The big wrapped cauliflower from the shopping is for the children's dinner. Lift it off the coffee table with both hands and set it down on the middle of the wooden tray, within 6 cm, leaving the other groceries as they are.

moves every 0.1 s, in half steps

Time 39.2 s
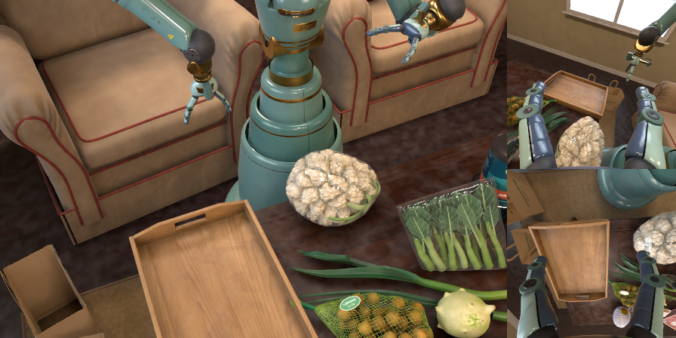C545 R462690477501600500593499536083t500450596i500549597e421605492 L556654482419515444442484580083t500550596i500451597e590683556

R504502495 L502504497
R509502492501506496500 L506508499500500497500
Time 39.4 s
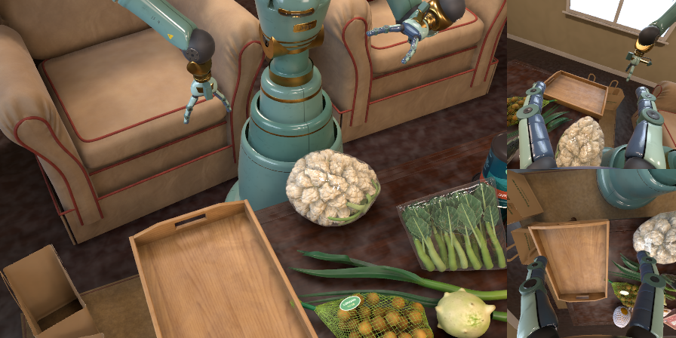C545 R462690477501600500594499535083t500450596i500549597e421605492 L557654482419515443442484580083t500550596i500451597e590683556

R516498489503518490500 L511516506503502492500
R522492484504532481500 L517524510504504488500
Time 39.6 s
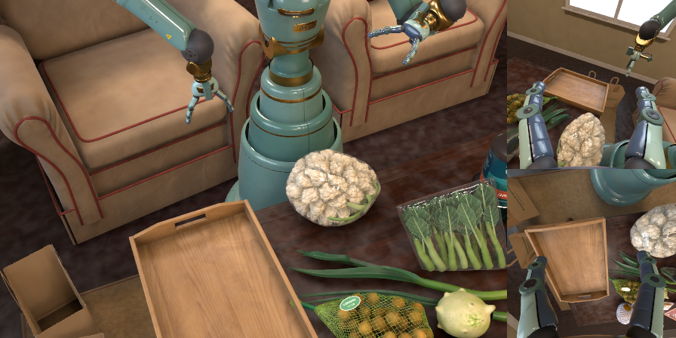C545 R464689476507600501596493527083t500450596i500549597e421605492 L558656483419519444442485580083t500550596i500451597e591683557

R529490481507544473500 L525530513505504484500
R535488476514552468500 L529538519505506479500
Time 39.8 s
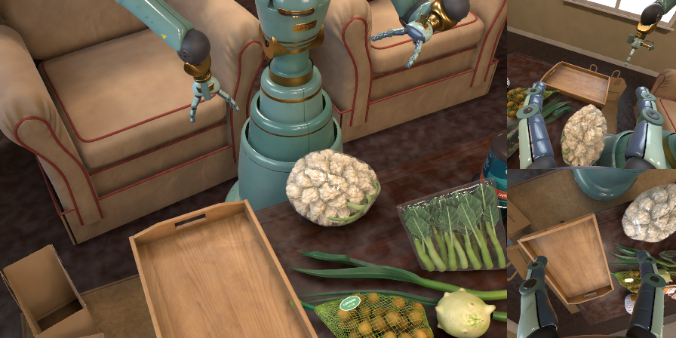C545 R467687475518598502598482509083t500450596i500549597e420604494 L560659485420525446442488581083t500550596i500451597e593682559

R539486474519558464500 L530544520507508478500
R542484474524560463500 L532544521506508475500
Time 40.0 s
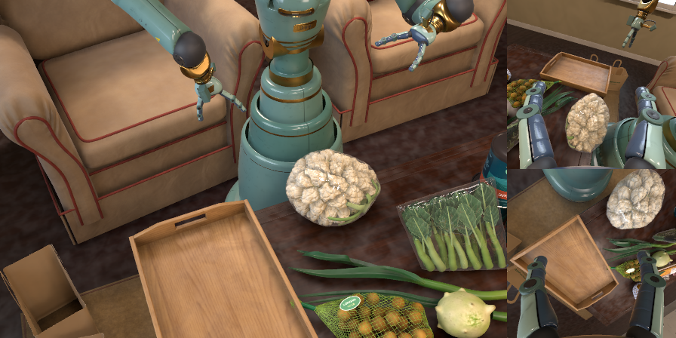C545 R471685472532595504594469486083t500450596i500549597e419605495 L563664488420533449444491582083t500550596i500451597e595680562

R542484474527558463500 L532544521506508475500
R542486474532556464500 L532546521508508476500
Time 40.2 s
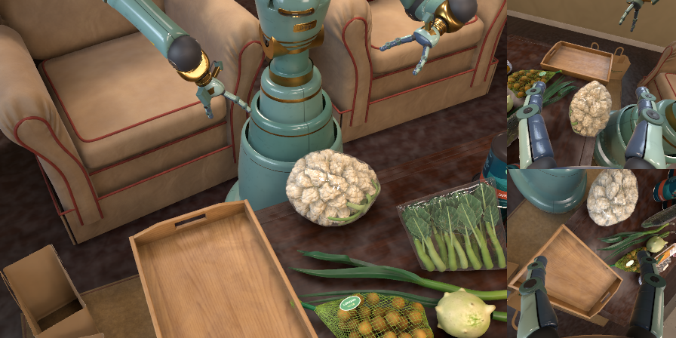C545 R474683471543590506586461468083t500450596i500549597e418608496 L566667490422540452445494583083t500550596i500451597e597678565

R543486475536554464500 L533546519508508476500
R545486473542552464500 L533546519508508476500
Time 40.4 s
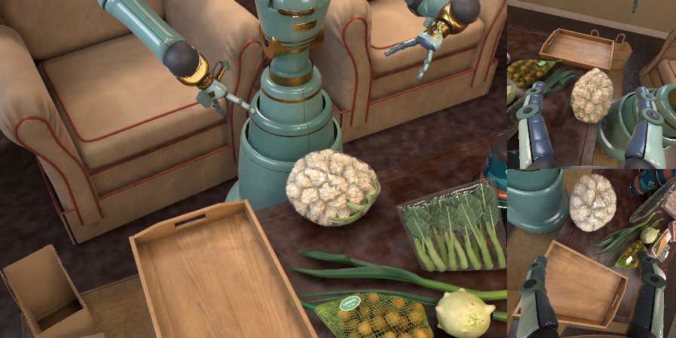C545 R480681468559581507568456441083t500450596i500549597e417611496 L570673493425550456448497585083t500550596i500451597e598676567

R545486473544550463500 L532546521508510476500
R543486475545544466500 L530542520507510478500
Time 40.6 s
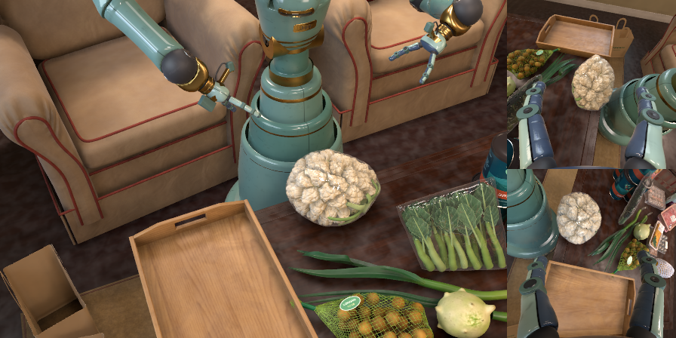C545 R483679466568573508554458427083t500450596i500549597e416616496 L572677495428556459450498586083t500550596i500451597e600674569

R538488478541536471500 L527538517507510480500
R531490481537526477500 L521532513506508482500
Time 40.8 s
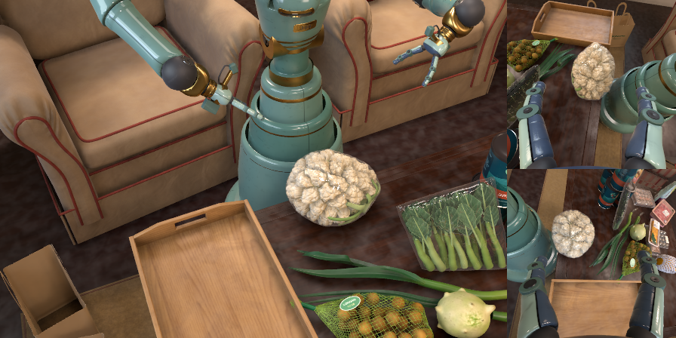C545 R487677464578562509535467412083t500450596i500549597e416620495 L576681498432564464454500589083t500550596i500451597e601673571

R526492485529518481500 L517526507504506488500
R519496487518512489500 L512516504503502492500
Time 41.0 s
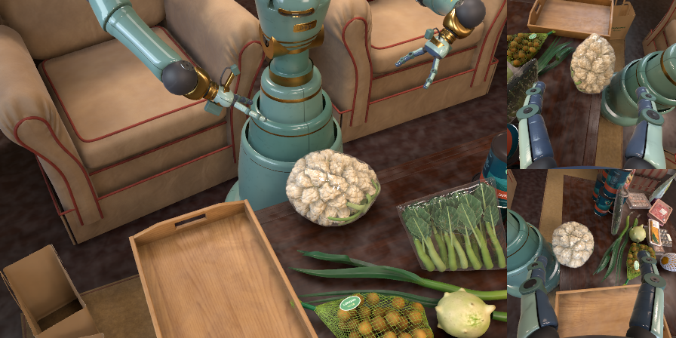C545 R489676463582557509530473408083t500450596i500549597e416623495 L577683499433566466455501589083t500550596i500451597e602672571

hold
L502504497
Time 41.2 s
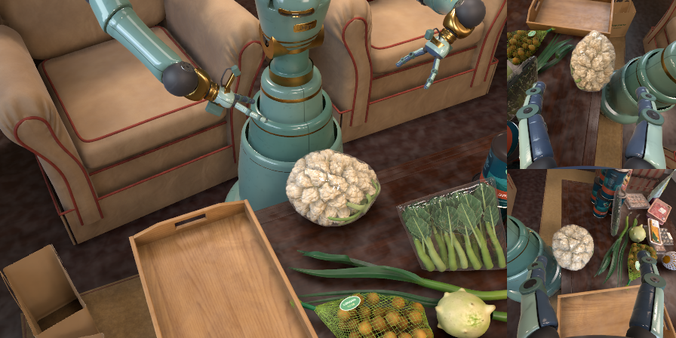C545 R490676462583555509527475407083t500450596i500549597e416624494 L578684500435568466455501589083t500550596i500451597e602671572

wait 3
L501504496
R508506493 L503506492
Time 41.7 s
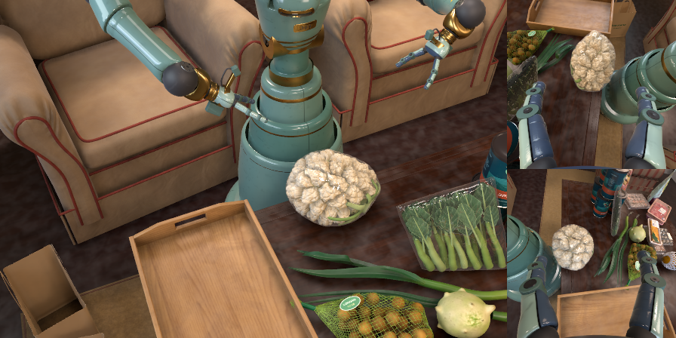C545 R490676462583555509527475407083t500450596i500549597e416624494 L578684499435568466455501589083t500550596i500451597e602671572

L503506492
hold
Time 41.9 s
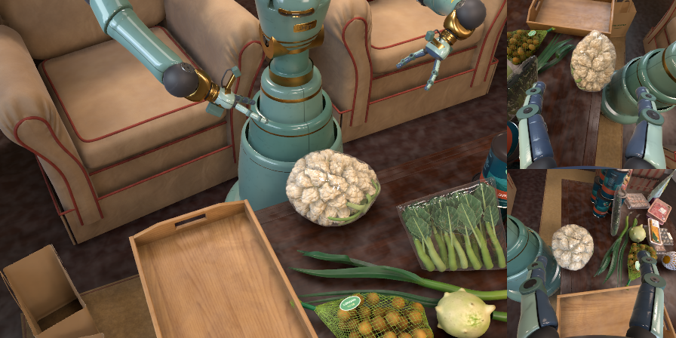C545 R490676462583555509527475407083t500450596i500549597e416624494 L578684499435568466455501589083t500550596i500451597e602671571

hold
R506504495 L501504496
R506510495e497484508 L501512496e497502518
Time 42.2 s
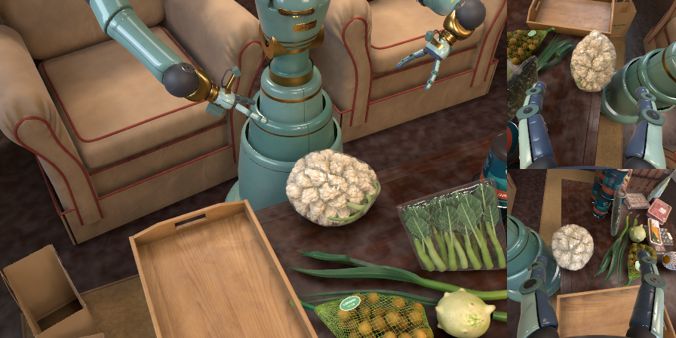C545 R490677462583555509527475407083t500450596i500549597e416624494 L578684499435568466455501589083t500550596i500451597e602671571

R505520496e497492508 L501520496e502508521
R505530496e498500506 L502530497e506514522
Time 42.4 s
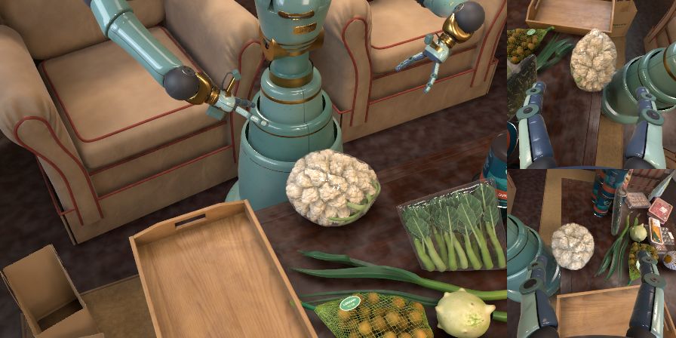C545 R490679462583555509527475407083t500450596i500549597e416626494 L578687499435568466455501589083t500550596i500451597e603673572

R506538495e498508506 L502538497e506520522
R505546494e499516504 L502548497e505526521
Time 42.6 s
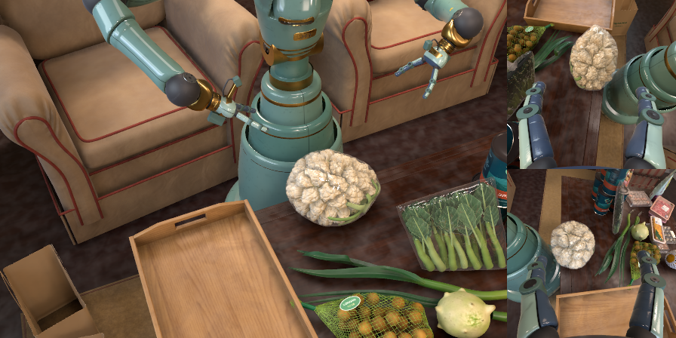C545 R490683462583555509527475407083t500450596i500549597e417629494 L578691499435568466455501589083t500550596i500451597e604675572

R504554495e500520503 L501556496e502532521
R504558495e499524502 L501560496e500534520
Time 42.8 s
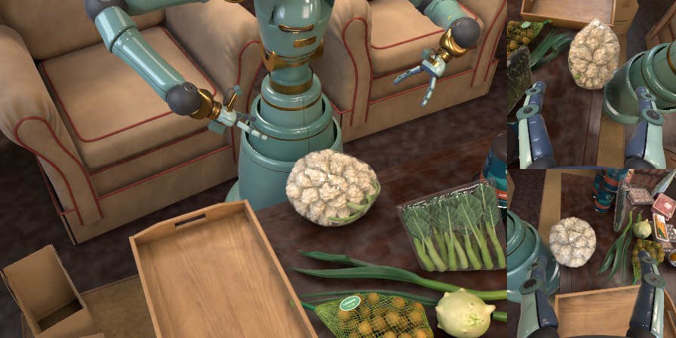C545 R490688462583555509527475407083t500450596i500549597e417634493 L578696499434568466455501589083t500550596i500451597e604679572

R505552496e500520503 L502552497e501532518
R505548496e500518503 L502548497502500501500e501534518
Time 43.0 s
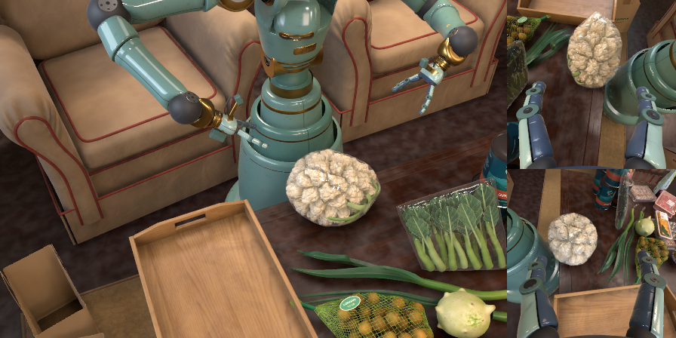C545 R490694462583555509527475407083t500450596i500549597e417638493 L578702499434568466455501589083t500550596i500451597e605683573

R505548496502500501500e499518504 L501548496e500534517
R504544495e499516504 L501544496e500532517
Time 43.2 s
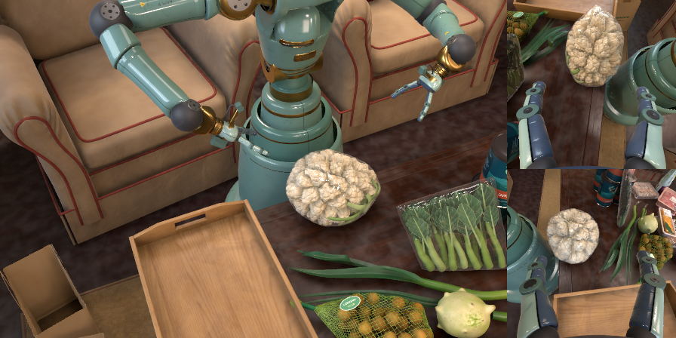C545 R490698462583555509527476407083t500450596i500549597e417642492 L578706499434568467455500589083t500550596i500451597e605687573

R504544495e499516504 L501544496e500532517
R505544496e499516504 L502544497e500532517
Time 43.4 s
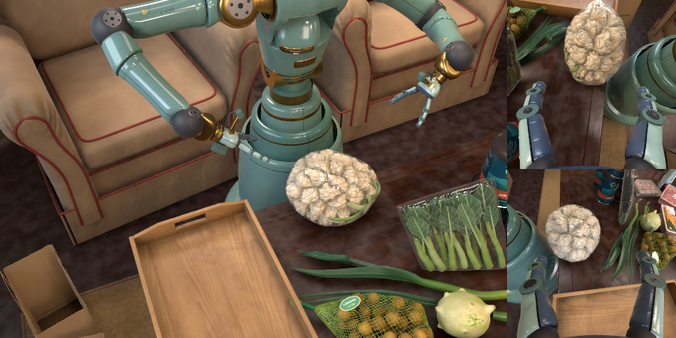C545 R490704462583555510527476407083t500450596i500549597e417646492 L578712499434568467455500589083t500550596i500451597e606691573

R504544498e500516503 L502546497e500532517
R502542497e499516504 L501544496e500532517
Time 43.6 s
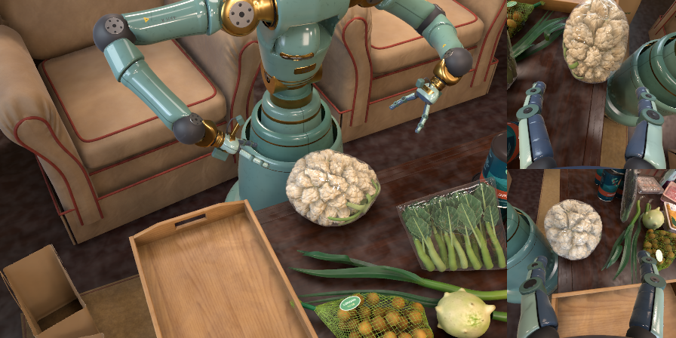C545 R490708462583556509527476407083t500450596i500549597e417650491 L578716499434568467455500589083t500550596i500451597e606695573

R504544495e500518503 L501546496e498534516
R504544495e500518503 L501544496e498534516
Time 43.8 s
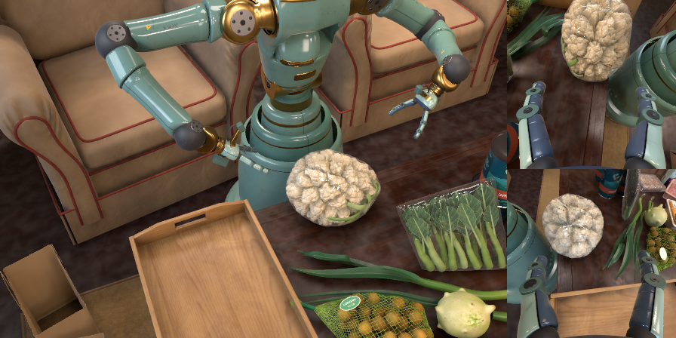C545 R490713462583556509527476407083t500450596i500549597e418653491 L578721499434568467455500589083t500550596i500451597e607699573

R505544496e500518503 L501544496e498534516
R504544498e501520506 L501546496e498534516
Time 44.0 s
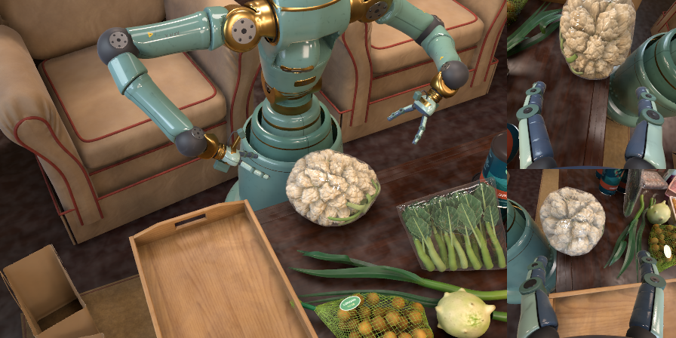C545 R490717462583556509527476407083t500450596i500549597e418657490 L578725499434568467455500589083t500550596i500451597e607703573

R502546497e501520506 L502546497e497534515
R502544497e501520506 L501544496e497534515
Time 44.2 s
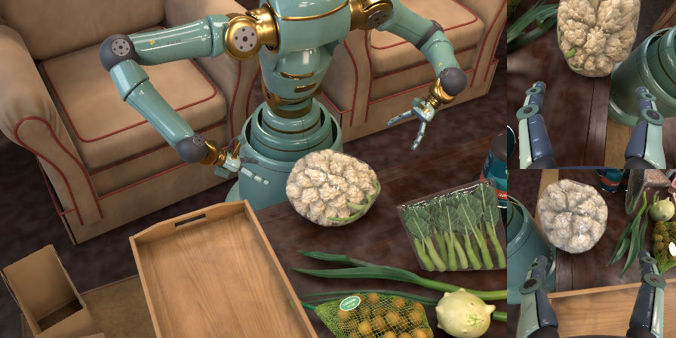C545 R490722462583556509527476407083t500450596i500549597e418661490 L578730499434568467455500589083t500550596i500451597e607707573

R502544497e501520506 L501544496e497534515
R502544497e501522506 L500546497e495536516
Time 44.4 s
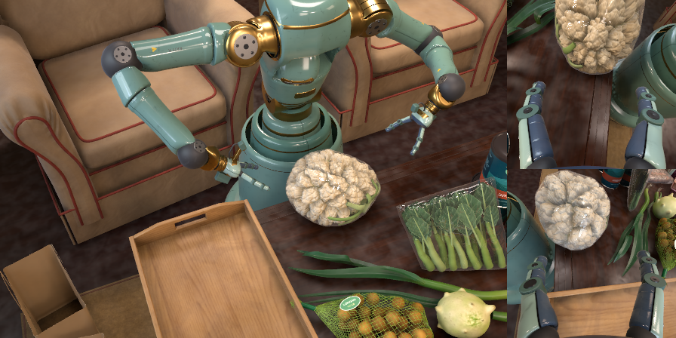C545 R490725462583556509527476407083t500450596i500549597e418665490 L578733499434568467455500589083t500550596i500451597e608711573

R504544498e501522506 L500546497e494536515
R504542498e501522506 L501542496e495534514
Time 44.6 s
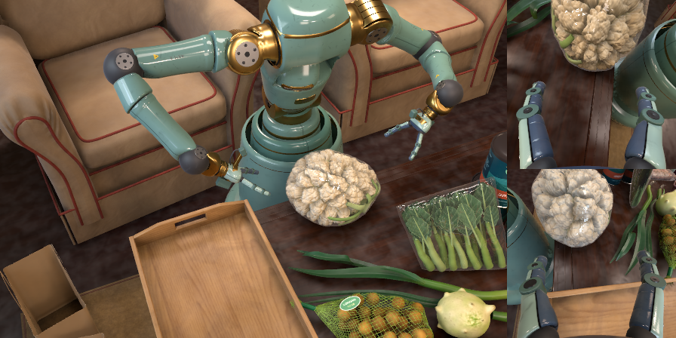C545 R490731462583555509527476407083t500450596i500549597e419669489 L578738499434568467455500589083t500550596i500451597e608715574

R502540497e500520507 L502540497e495534514
R502536497e500518510 L501538498e495534514
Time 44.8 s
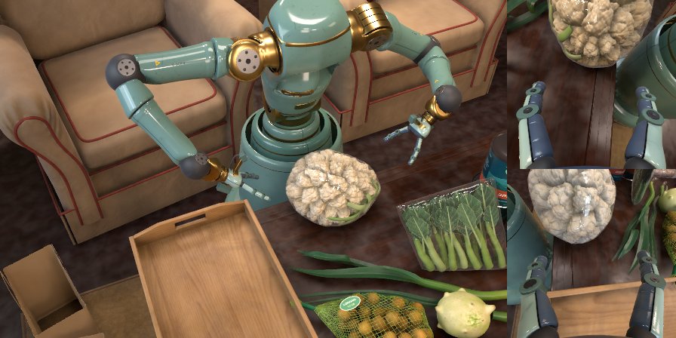C545 R490735462583556509527476407083t500450596i500549597e419672489 L578742499434568467455500589083t500550596i500451597e608719574

R502530497e501514513 L500530497e495532514
R502520497e501506513 L501520496498500499500e495522514
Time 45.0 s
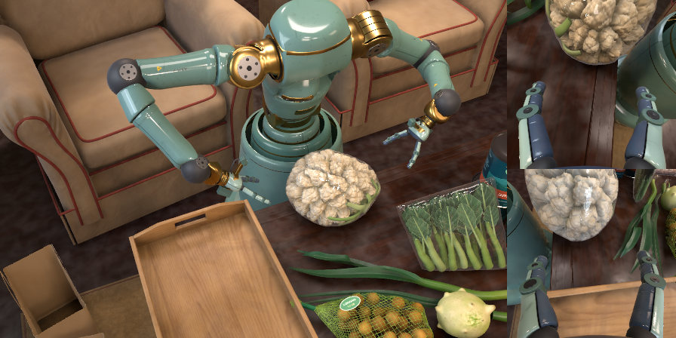C545 R490737462583556509527476407083t500450596i500549597e419675489 L578745499434568467455500589083t500550596i500451597e608722574

R502510497498500499500e498494513 L501512496
Re498492513 L500506497
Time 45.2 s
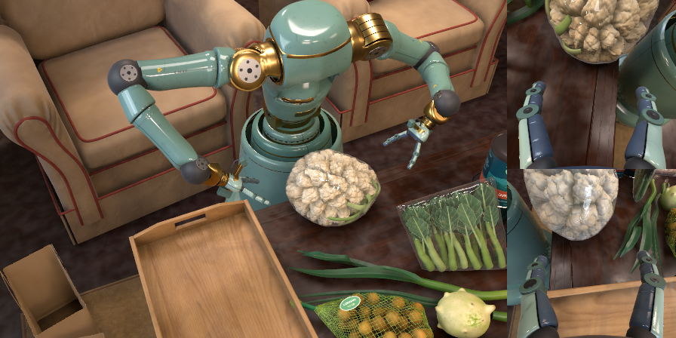C545 R490737462583555509527475407083t500450596i500549597e419676490 L578745499435568466455501589083t500550596i500451597e608724574

hold
hold
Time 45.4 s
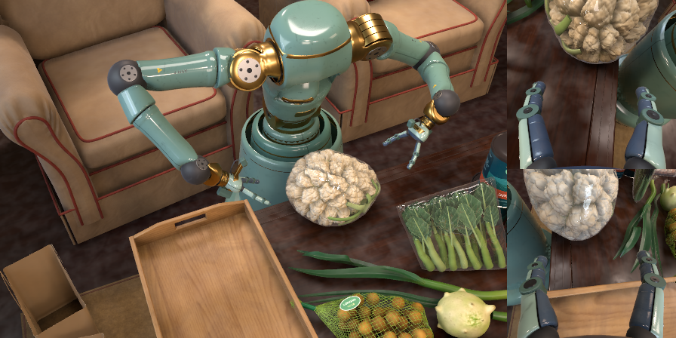C545 R490737462583555509526475407083t500450596i500549597e419677490 L578745499435568466455501589083t500550596i500451597e608724574

L501504496
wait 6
R516520502502496501500 L486518495498498506500
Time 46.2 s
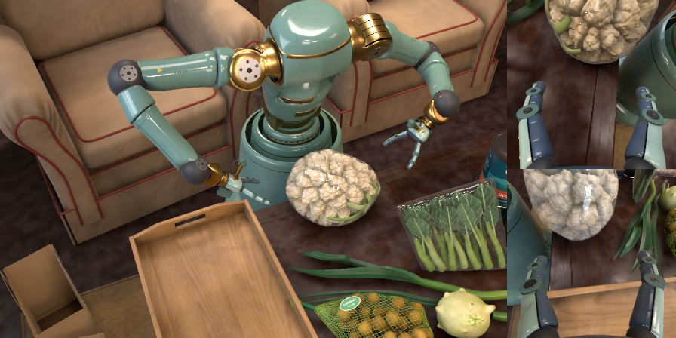C545 R490737462583555509527475407083t500450596i500549597e419677490 L578745499435568466455501589083t500550596i500451597e608724574

R532538507503492502500 L472534494496494509500
R544552508503490502500 L463544493494490511500
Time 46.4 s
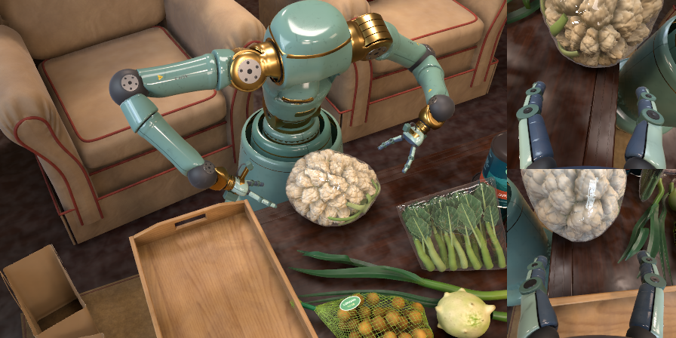C545 R494742463582556513530477408083t500450596i500549597e419681487 L574749498433564463452501588083t500550596i500451597e606726575

R552558511503490502500 L457548491495490514500
R555558516503488502500 L452548487495490514500
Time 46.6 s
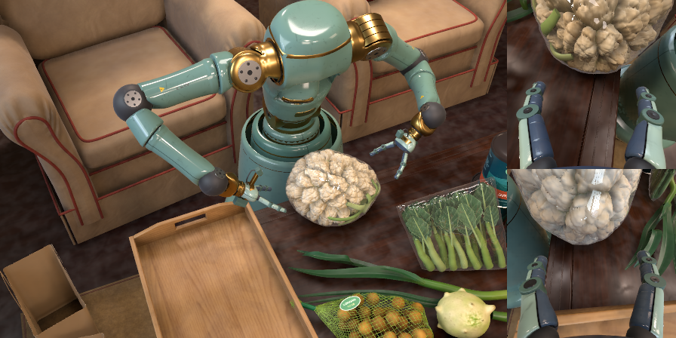C545 R499748465581556517534478409083t500450596i500549597e421688483 L569754498431560459449500586083t500550596i500451597e601730576

R557552517503488502500 L452544484495488514500
R551542515502492501500 L456536485494490511500
